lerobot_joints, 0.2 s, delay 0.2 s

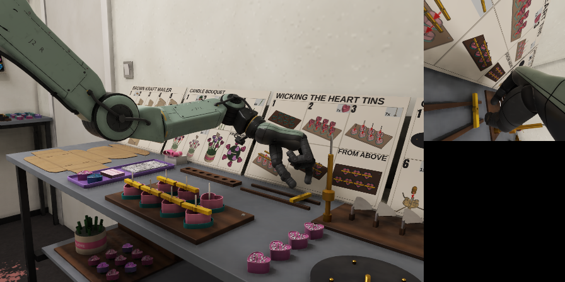R joints 5 38 57 -56 -73 34, 753 -253 61, -22 -55 -81, 73 -64 23, 9, tips 19 36 149, 21 75 150, 8 52 89, -13 48 79. Torso joints 669. Base. Camera -26 -736 329, 68 71 -19, 72 -70 0
{"j1.pos": 5.5, "j2.pos": 37.9, "j3.pos": 57.1, "j4.pos": -56.0, "j5.pos": -72.5, "j6.pos": 34.4, "grip.pos": 8, "thumb_x.pos": 19.4, "thumb_y.pos": 35.8, "thumb_z.pos": 148.7, "index_x.pos": 20.8, "index_y.pos": 75.1, "index_z.pos": 150.2, "middle_x.pos": 8.2, "middle_y.pos": 52.1, "middle_z.pos": 89.4, "ring_x.pos": -13.3, "ring_y.pos": 48.1, "ring_z.pos": 79.4, "t1.pos": 668.8, "forward.pos": 0.0, "left.pos": 0.0, "turn_left.pos": 0.0}

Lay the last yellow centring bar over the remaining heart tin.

{"j1.pos": 6.1, "j2.pos": 41.5, "j3.pos": 53.0, "j4.pos": -54.0, "j5.pos": -78.9, "j6.pos": 48.6, "grip.pos": 5, "thumb_x.pos": 19.4, "thumb_y.pos": 38.0, "thumb_z.pos": 148.5, "index_x.pos": 20.8, "index_y.pos": 73.1, "index_z.pos": 150.2, "middle_x.pos": 8.2, "middle_y.pos": 53.1, "middle_z.pos": 89.4, "ring_x.pos": -13.3, "ring_y.pos": 48.1, "ring_z.pos": 80.4, "t1.pos": 668.7, "forward.pos": -0.1, "left.pos": 0.0, "turn_left.pos": 0.0}
